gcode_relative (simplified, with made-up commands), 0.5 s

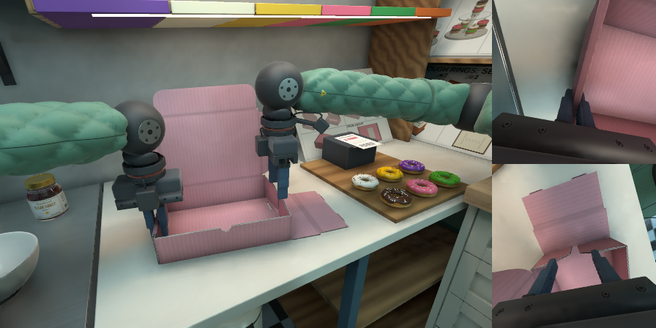R 637 -143 81, 1 -1 -100, -92 39 -2, 61. L 687 109 38, 0 0 -100, -34 -94 0, 8. Base. Camera 246 169 354, 78 -47 -40, -53 -85 -4

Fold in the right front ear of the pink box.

T1 G91 G1 X0.2 Y2.0 Z-7.5 A0.6 B0.8 C3.3 S57.2
T2 G91 G1 X0.0 Y0.0 Z0.0 A0.0 B0.0 C0.0 S5.1
